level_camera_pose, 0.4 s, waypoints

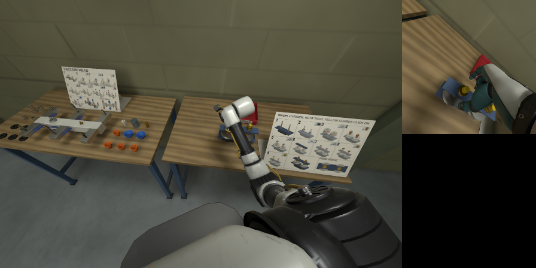R 163 546 537, 0 100 0, 10 0 100, 47, tips 15 5 125, 15 90 126, 7 44 68, -10 41 60, -21 39 55. Base. Head -22 50. Camera 692, 0 77 64, 100 0 0
R541637384500600500510500600047t500500500i500500500m500500500r500500500l500500500 B500500500 E500500

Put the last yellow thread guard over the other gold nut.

R541637384500600500510500600072t500483498i501516498m500500505r500500503l500500505
